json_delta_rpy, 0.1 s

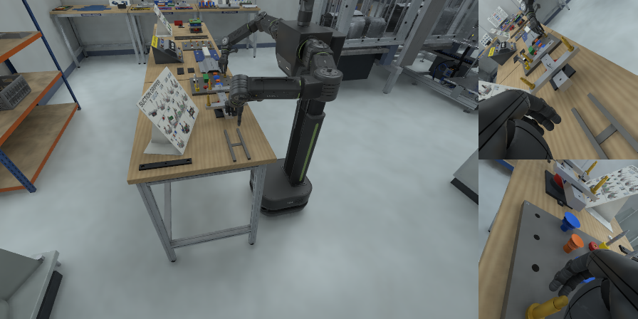R 345 -542 942, 0 0 -100, 51 86 0, 33, tips 12 16 104, 20 62 105, 5 63 105, -8 33 56, -18 32 50. L 468 355 1092, 0 0 -100, 1 100 0, 64, tips 12 -1 105, 17 -77 105, 4 -77 105, -11 -78 102, -23 -79 90. Base. Camera 663 1138 1595, -19 -71 -67, -97 24 2

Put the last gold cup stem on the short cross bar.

{"right": {"grip": 0.33, "thumb": {"thumb_x": 0.0, "thumb_y": 1.3, "thumb_z": 0.0}, "index": {"index_x": 0.0, "index_y": -1.7, "index_z": 0.0}, "middle": {"middle_x": 0.0, "middle_y": -1.6, "middle_z": 0.0}}}
